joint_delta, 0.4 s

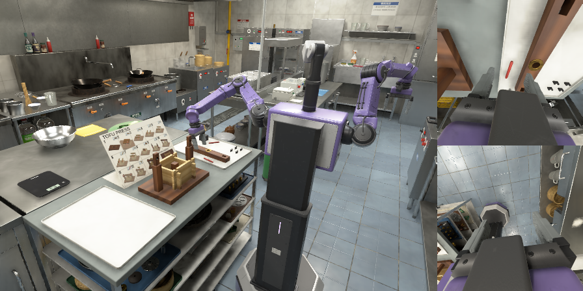R joints 153 -8 -29 77 49 -99 4, 528 -363 378, 0 0 -100, 0 -100 0, 94. L joints 123 40 -86 106 86 -84 -29, 44 619 99, 5 -22 -97, 99 -10 8, 66. Torso joints 760. Base. Camera -1225 -269 805, 78 46 -42, 52 -86 2

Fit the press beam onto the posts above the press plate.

R501501500498501496502500 L461369599607565667461500 T498 B500500500
